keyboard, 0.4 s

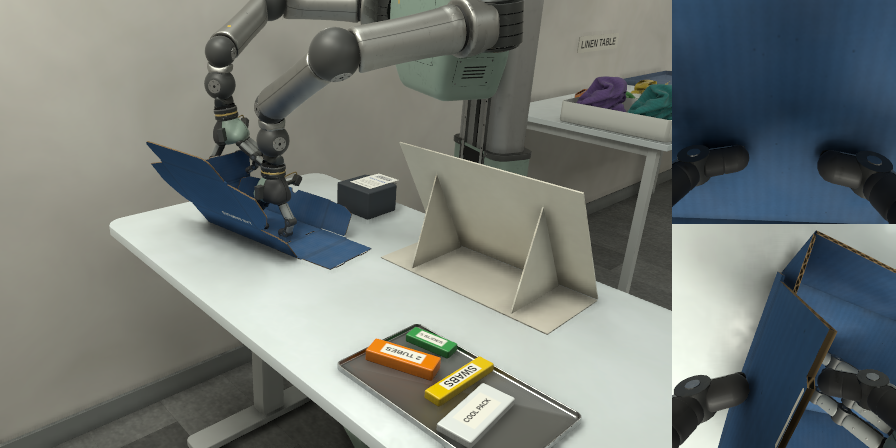R -244 504 1540, 17 99 -4, 95 -17 -25, 41, tips 0 -30 129, 23 102 130, 0 28 131, -23 100 131. L -143 608 1400, -1 100 1, 73 1 -68, 40, tips 0 29 129, 23 -102 130, 0 -29 130, -23 -101 130. Base. Camera 1361, 1 38 92, 100 -2 0

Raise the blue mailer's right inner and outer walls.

R> d14 s13 i1 q1 j5 x2 L> z22
